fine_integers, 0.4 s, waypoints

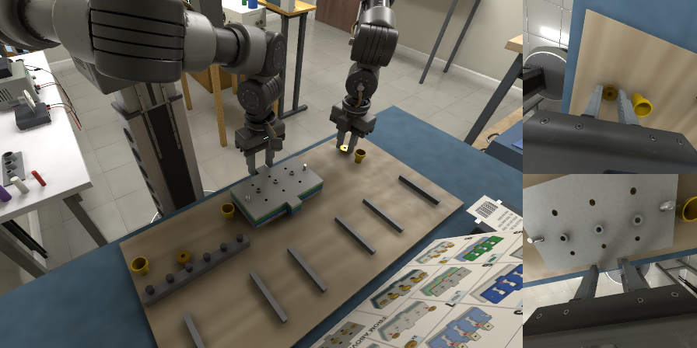R 415 41 59, 0 0 -100, -14 -99 0, 42. L 500 296 28, 0 0 -100, 100 -6 0, 26. Camera 799 -312 554, -52 48 -71, 68 73 -1
41530,4127,5863,31300,-2268,-44,4231,50022,29561,2773,-22855,-21539,-50,2646

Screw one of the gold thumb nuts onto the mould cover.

41954,2281,7699,31333,-1574,-38,4231,50044,28456,5503,-21962,-22440,-30,33
